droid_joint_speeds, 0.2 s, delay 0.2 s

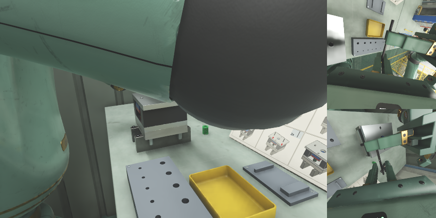R joints 75 33 -52 106 -112 93 38, 472 -29 275, -1 71 -71, 0 71 71, 22. L joints 58 13 -36 117 114 -118 117, 415 -31 263, 0 -70 -71, 0 -71 70, 5. Torso joints 305. Base. Camera 265 -479 287, 26 92 -27, 95 -29 -7

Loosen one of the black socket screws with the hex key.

[0.06, 0.09, 0.06, 0.00, 0.08, 0.09, -0.06, 0.80, 0.00, 0.01, 0.00, 0.01, 0.01, 0.00, 0.01, 1.00, 0.000, 0.000, 0.000, 0.00]
